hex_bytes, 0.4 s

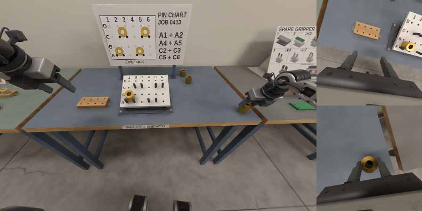R 462 383 399, 2 93 37, 100 0 -5, 43. L -342 215 304, -4 90 44, 100 0 7, 68. Base. Head 6 44. Camera 434, 0 70 72, 100 0 0

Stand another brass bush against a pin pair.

91A4E564580F8857A9B2B80080080080080080061E800800800800800
